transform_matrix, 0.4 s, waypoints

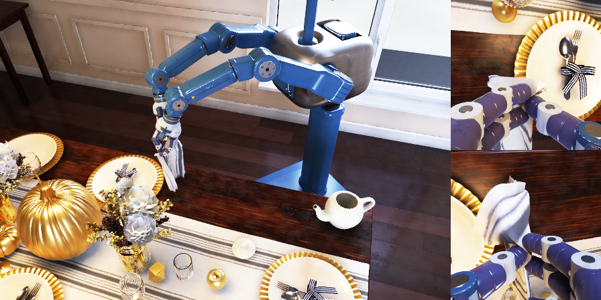R 692 -1 243, 0 31 -95, -70 68 22, 0, tips 0 -7 146, 12 5 148, -12 6 148. L 754 71 246, 32 -9 -94, 66 -70 29, 0, tips 0 7 146, 12 -3 148, -12 -4 147. Camera 1003 1125 1220, -32 -66 -68, -89 46 -2
right matrix: -0.710 -0.705 0.003 0.692 -0.669 0.676 0.308 -0.001 -0.220 0.217 -0.951 0.243; gripper: 0.000; thumb: 0.000 -0.007 0.146; index: 0.012 0.005 0.148; middle: -0.012 0.006 0.148
left matrix: 0.681 0.659 0.319 0.754 0.713 -0.695 -0.085 0.071 0.166 0.286 -0.944 0.246; gripper: 0.000; thumb: 0.000 0.007 0.146; index: 0.012 -0.003 0.148; middle: -0.012 -0.004 0.147

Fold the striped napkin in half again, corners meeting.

right matrix: -0.709 -0.705 0.006 0.693 -0.669 0.675 0.311 -0.001 -0.223 0.216 -0.951 0.243; thumb: 0.000 0.009 0.139; index: 0.012 -0.007 0.142; middle: -0.012 -0.006 0.142
left matrix: 0.680 0.662 0.317 0.754 0.714 -0.695 -0.081 0.072 0.166 0.281 -0.945 0.244; thumb: 0.000 -0.008 0.138; index: 0.012 0.010 0.141; middle: -0.012 0.006 0.142
